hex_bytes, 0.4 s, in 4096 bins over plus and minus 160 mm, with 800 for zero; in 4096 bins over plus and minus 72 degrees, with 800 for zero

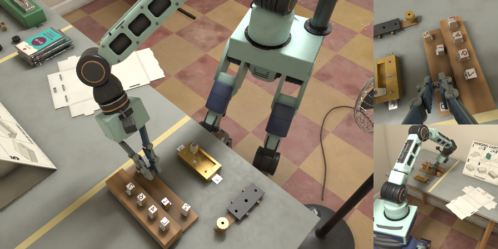R -90 688 393, 35 87 -34, -71 0 -71, 14. Base. Camera 1557, 0 79 61, 100 0 0

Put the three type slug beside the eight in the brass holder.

9844567D3800800800FFE800800800
